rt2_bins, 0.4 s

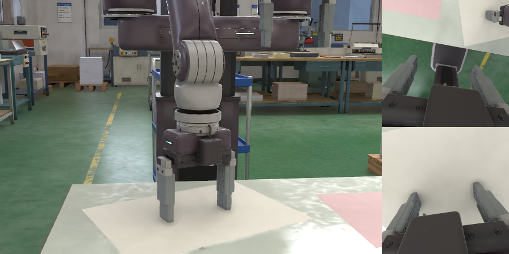R 519 -83 814, 0 0 -100, 40 -91 1, 94. L 401 104 1069, 0 0 -100, 0 -100 0, 94. Camera 1182 -167 1073, -97 11 -20, 11 99 1

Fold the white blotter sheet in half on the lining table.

0 127 128 125 128 128 128 0 128 128 128 128 128 128 0
